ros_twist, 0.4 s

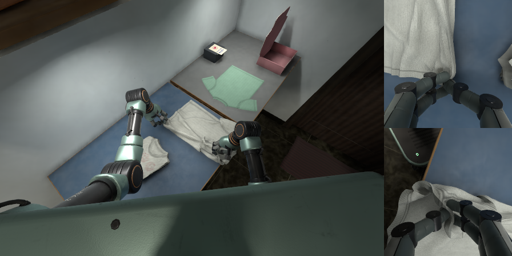R 365 -162 835, 3 32 -95, 35 89 31, 0, tips 0 -5 142, 12 6 145, -12 7 145. L 566 108 839, 7 -26 -96, -68 69 -24, 0, tips 0 2 141, 12 -6 145, -12 -5 144. Base. Camera 119 -7 1540, 49 -5 -87, -11 -99 0

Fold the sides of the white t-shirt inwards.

right_twist: {linear: {x: -0.017, y: -0.006, z: 0.004}, angular: {x: 0.06, y: 0.02, z: -0.05}}
right_gripper: {position: 0.000}
right_thumb: {thumb_x: 0.000, thumb_y: 0.000, thumb_z: 0.000}
right_index: {index_x: 0.000, index_y: 0.000, index_z: 0.000}
right_middle: {middle_x: 0.000, middle_y: 0.000, middle_z: 0.000}
left_twist: {linear: {x: -0.034, y: 0.034, z: -0.014}, angular: {x: 0.08, y: -0.03, z: 0.01}}
left_gripper: {position: 0.000}
left_thumb: {thumb_x: 0.000, thumb_y: 0.000, thumb_z: 0.000}
left_index: {index_x: 0.000, index_y: 0.000, index_z: 0.000}
left_middle: {middle_x: 0.000, middle_y: 0.000, middle_z: 0.000}
cmd_vel: {linear: {x: 0.000, y: 0.000}, angular: {z: 0.000}}
